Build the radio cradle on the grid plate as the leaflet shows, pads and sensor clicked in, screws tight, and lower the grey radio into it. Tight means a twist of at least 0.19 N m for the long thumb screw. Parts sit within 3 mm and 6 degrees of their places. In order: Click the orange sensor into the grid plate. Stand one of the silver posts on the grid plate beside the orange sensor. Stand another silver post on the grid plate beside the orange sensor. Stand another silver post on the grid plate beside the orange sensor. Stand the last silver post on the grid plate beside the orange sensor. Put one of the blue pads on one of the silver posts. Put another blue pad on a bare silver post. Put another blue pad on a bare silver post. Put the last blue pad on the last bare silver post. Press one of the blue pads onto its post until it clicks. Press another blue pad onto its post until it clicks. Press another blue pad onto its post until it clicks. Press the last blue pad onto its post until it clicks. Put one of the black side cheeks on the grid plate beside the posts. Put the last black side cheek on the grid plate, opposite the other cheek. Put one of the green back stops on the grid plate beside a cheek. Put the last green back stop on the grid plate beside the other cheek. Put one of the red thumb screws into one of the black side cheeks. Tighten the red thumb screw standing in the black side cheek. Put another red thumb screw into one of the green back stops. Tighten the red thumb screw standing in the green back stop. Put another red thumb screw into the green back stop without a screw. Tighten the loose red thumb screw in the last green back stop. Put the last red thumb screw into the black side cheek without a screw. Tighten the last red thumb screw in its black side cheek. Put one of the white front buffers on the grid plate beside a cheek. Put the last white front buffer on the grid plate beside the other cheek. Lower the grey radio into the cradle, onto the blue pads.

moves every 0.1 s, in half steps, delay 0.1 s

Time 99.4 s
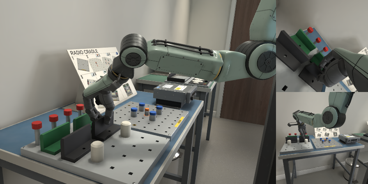C514 R475565420511596525409500541007t520542648i531568650m508568650r487549578e583511406

R503462503500498500500i498489496r500500496
R510446516500488500500t502524491i498488495m499488494r500500497
R524440530500478500500r500500497
R536448547500470500500r500501497
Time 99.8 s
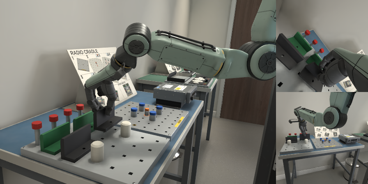C514 R476556422510596526406500535006t520543648i531568650m508568650r487549574e585511406

R545462560500462500500
R548470564500460500500r500501497
R547478565501460498500
R546486563501458498500r500501497
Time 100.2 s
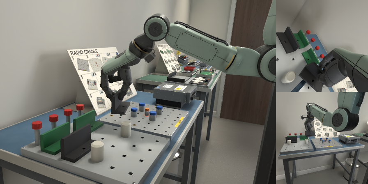C514 R487547437501596527400500503006t520543648i531568650m507568650r487550570e598513409

R546490563500458500500
R548492564500460500500
R547494565503458499500m500488495r500501499
R545498565503458499500
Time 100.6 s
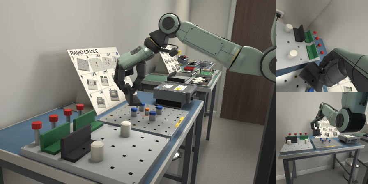C514 R496545449493596526403499475006t520543648i531568650m507568650r487551568e602513410

R547500565501458498500
R550502569499456497500
R552506574499452497500
R558512581501448498500
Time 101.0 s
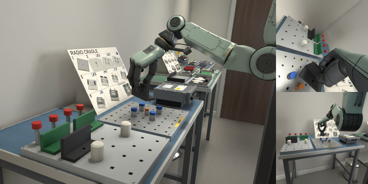C514 R507546466482596522420499440006t520543648i531568649m508568650r487551567e597513417

R561518587502446496500
R561526587500446496500
R557538578500450496500
R543548561500462496500
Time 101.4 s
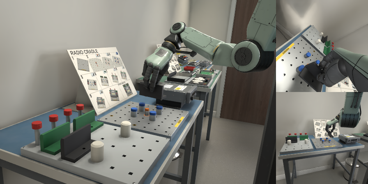C514 R519550483475596515446499416006t520543648i531568649m508568650r487551567e591510429

R523550532500478496500
R510542511502490496500
R502522501
R501504498502500496500
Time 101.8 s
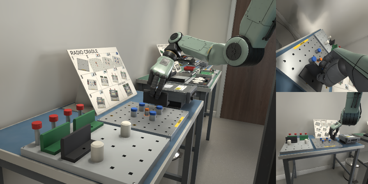C514 R523560489474596511459499409006t520543648i531568649m508568650r487551567e588507438

hold
hold
R500502500
R500506500499500502500
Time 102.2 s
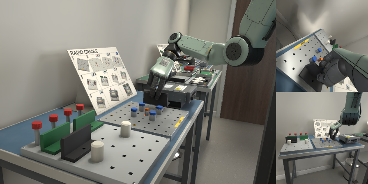C514 R524560489475596511459500409006t520543648i531568649m508568650r487551567e588507438

R500508500500500504500
R502510501500500504500
R503508499
R500506500
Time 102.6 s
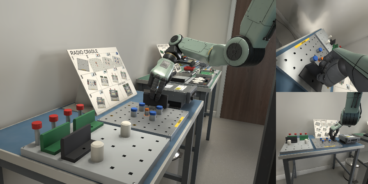C514 R524562489473596511459499409006t520543648i531568649m508568650r487551567e589507438

R500506500
R500506500
R501508498
R500508500
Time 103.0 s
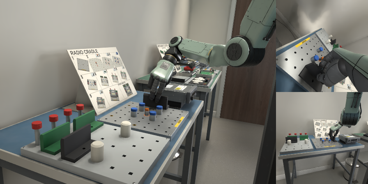C514 R523564489473596511459499409006t520543648i531568649m508568650r487551567e589507438

R502508501
R500506500
hold
hold
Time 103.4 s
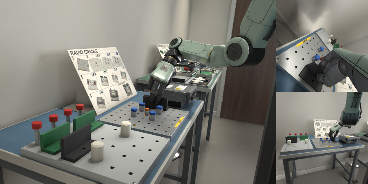C514 R524565489473596511459499409006t520543648i531568649m508568650r487551567e589507438

hold
R500502500t501512496i499494498m499494497
Rt500500501i500499500m500499500
Rt500499500i500501500m500501500
hold
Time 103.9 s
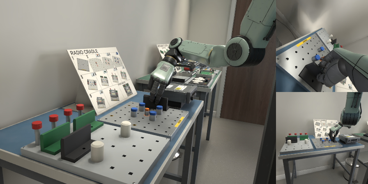C514 R524565489473596511459499409008t520541649i531568650m508568650r487551567e589507438

Rt500500499i500501500m500501500
Ri500502500m500501500
Rt500496500i500506500m500506500r500500501
R500486500t500493500i500507500m500508500r500498506
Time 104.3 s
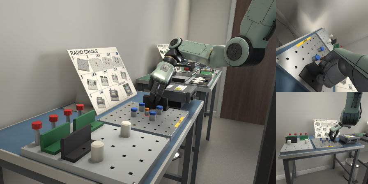C514 R524566489473596511459499409011t520540648i531570650m508570650r487551567e589507438

R500464500t500494500r500497508
R496454494500504500500t500499500i499502500r500497508
R490454482498508499500i499501500r500499506
R473462459497518497500r500500504
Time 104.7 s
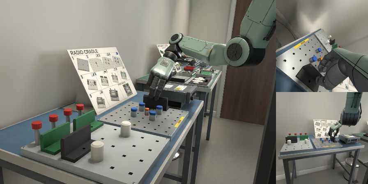C514 R523559489473596511458499409024t520534648i531576650m508578650r487548575e589508437

R454472433494530493500
R440480409493540490500
R433486397492546490500r500500501
R432490394491548491500
